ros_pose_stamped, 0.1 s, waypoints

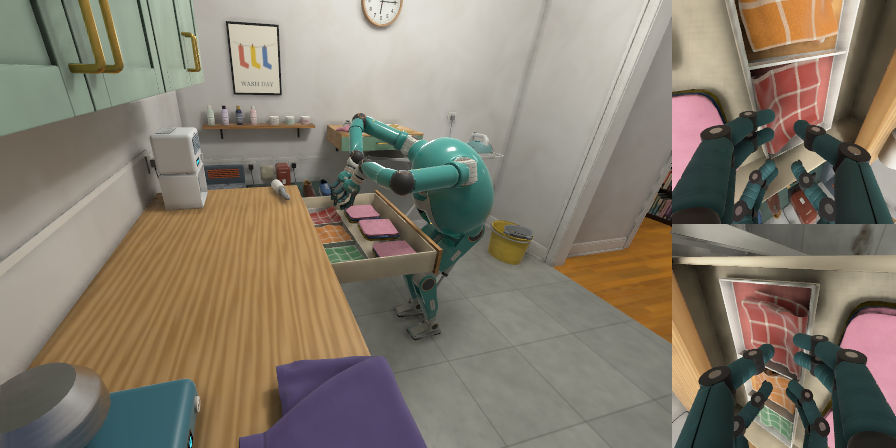R 547 -115 854, 47 15 -87, -87 -9 -49, 20, tips 0 -19 146, 12 18 147, -12 18 147. L 553 -38 851, 47 -19 -86, 86 -10 50, 20, tips 0 19 145, 12 -18 147, -12 -18 146. Base. Camera 944 1298 1433, -24 -86 -44, -97 26 3
right_pose: {position: {x: 0.5472, y: -0.1149, z: 0.8540}, orientation: {x: -0.725, y: 0.639, z: -0.132, w: 0.220}}
right_gripper: {position: 0.0201}
right_thumb: {thumb_x: 0.0000, thumb_y: -0.0191, thumb_z: 0.1457}
right_index: {index_x: 0.0115, index_y: 0.0179, index_z: 0.1470}
right_middle: {middle_x: -0.0115, middle_y: 0.0183, middle_z: 0.1466}
left_pose: {position: {x: 0.5525, y: -0.0375, z: 0.8513}, orientation: {x: 0.730, y: 0.630, z: 0.121, w: 0.236}}
left_gripper: {position: 0.0204}
left_thumb: {thumb_x: 0.0000, thumb_y: 0.0194, thumb_z: 0.1452}
left_index: {index_x: 0.0115, index_y: -0.0180, index_z: 0.1468}
left_middle: {middle_x: -0.0115, middle_y: -0.0182, middle_z: 0.1463}
base: {forward: 0.0000, left: 0.0000, turn_left: 0.000}

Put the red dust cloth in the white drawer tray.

right_pose: {position: {x: 0.5600, y: -0.1138, z: 0.8630}, orientation: {x: -0.724, y: 0.638, z: -0.136, w: 0.223}}
right_gripper: {position: 0.0203}
right_thumb: {thumb_x: 0.0000, thumb_y: -0.0193, thumb_z: 0.1457}
right_middle: {middle_x: -0.0115, middle_y: 0.0183, middle_z: 0.1465}
left_pose: {position: {x: 0.5607, y: -0.0362, z: 0.8614}, orientation: {x: 0.731, y: 0.631, z: 0.119, w: 0.233}}
left_gripper: {position: 0.0211}
left_thumb: {thumb_x: 0.0000, thumb_y: 0.0192, thumb_z: 0.1451}
left_index: {index_x: 0.0115, index_y: -0.0179, index_z: 0.1468}
base: {forward: 0.0000, left: -0.0004, turn_left: 0.000}
